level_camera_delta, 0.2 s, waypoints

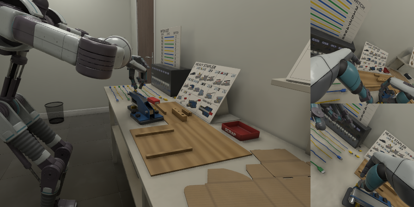R -103 251 1159, -1 100 0, 88 0 48, 2, tips 21 42 153, 24 74 155, 8 54 93. L -113 161 1355, 28 44 -85, -95 0 -31, 83, tips 22 14 152, 21 -125 154, 9 -55 93. Camera 385, 0 30 96, 100 0 0

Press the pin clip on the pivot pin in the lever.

R501505500500500500501t500500500i500500500m500500500 L500500500500500500499t499500500i500496498m500500500
